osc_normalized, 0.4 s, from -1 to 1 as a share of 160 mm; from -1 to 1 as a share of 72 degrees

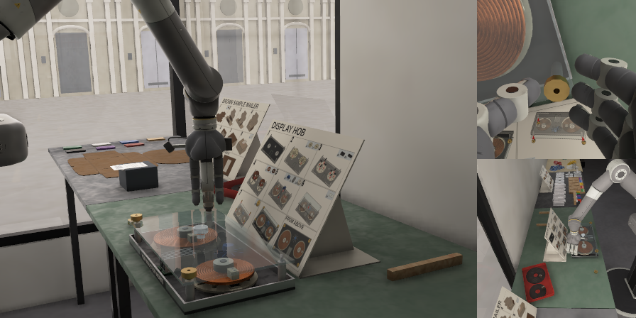R 583 -9 937, 0 0 -100, 44 90 0, 32, tips 0 -29 176, 30 26 178, 0 26 178, -30 26 178. Base. Camera -5 -1200 1292, 49 85 -19, 86 -50 -4

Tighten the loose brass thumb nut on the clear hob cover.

[0.001, 0.002, -0.001, -0.002, -0.001, 0.670, 0.58, 0.000, 0.000, 0.000, 0.000, 0.000, 0.000, 0.000, 0.000, 0.000, 0.000, 0.000, 0.000, 0.000, 0.000, 0.000]
